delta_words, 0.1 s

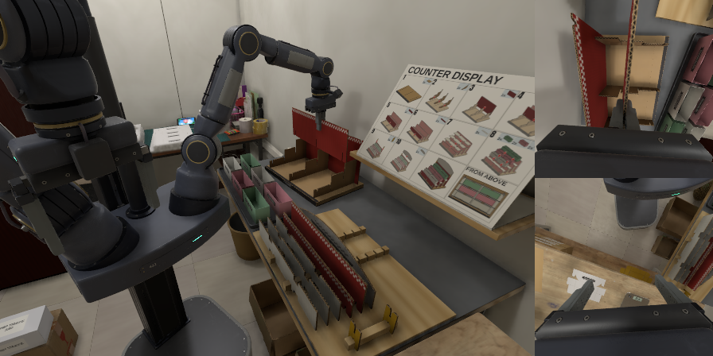R -215 207 287, 0 100 0, 67 0 74, 110. L 198 339 1044, 6 100 6, -88 8 -46, 3. Base. Camera 585, -2 47 88, 100 4 0

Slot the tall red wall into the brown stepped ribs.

R right 0 tipaway 0 L down 31 away 12 tipnear 1 ccw 3 tipright 1 close 3 B500500500
